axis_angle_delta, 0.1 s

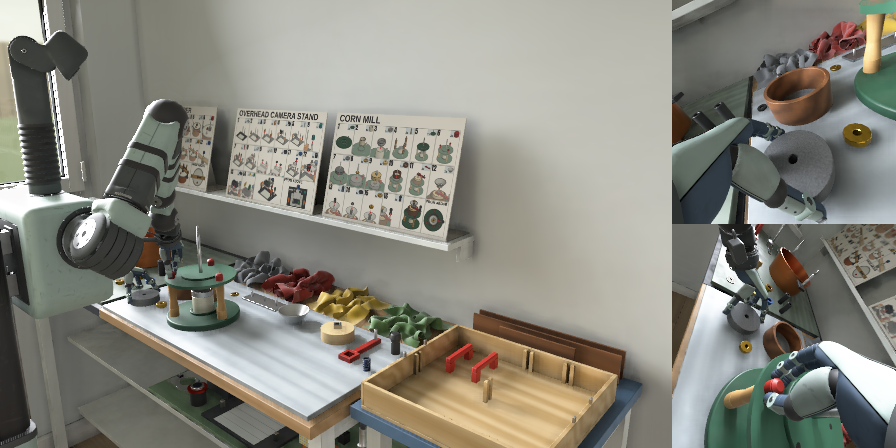R 378 110 152, 0 0 -100, 64 77 0, 15, tips 12 25 104, 20 52 105, 5 52 105, -8 37 47. L 396 309 30, 9 -44 -89, -98 -21 0, 81, tips 13 11 103, 20 -90 104, 6 -89 105, -8 -34 55. Base. Camera -375 -1211 657, 70 66 -25, 68 -73 -1

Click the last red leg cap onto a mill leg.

right position: -0.1 0.0 0.9; rotation: -0.85 0.53 0.07 0.1; gripper: 2.1; thumb: 0.0 -0.5 0.0; index: 0.0 0.5 0.0; middle: 0.0 0.6 0.0; ring: 0.0 0.0 0.1
left position: 0.0 0.0 0.0; thumb: -0.1 -0.1 0.0; index: 0.0 0.0 0.0; middle: 0.0 0.0 0.0; ring: 0.0 0.0 0.0
base: 0.0 0.0 0.0
